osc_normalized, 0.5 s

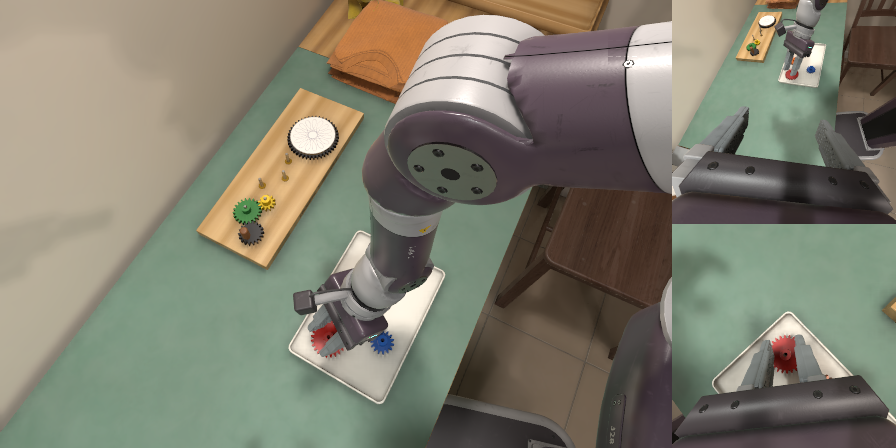R 425 -173 861, 39 32 -86, 63 -77 0, 31. L 430 123 1087, 7 -73 -68, -95 16 -27, 94. Base. Camera 349 -54 1542, 13 -41 -90, -98 -22 -5

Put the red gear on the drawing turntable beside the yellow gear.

[-0.008, 0.005, -0.054, 0.000, 0.000, 0.000, 0.33, 0.000, 0.000, 0.000, 0.000, 0.000, 0.000, -1.00, 0.000, 0.000, 0.000]
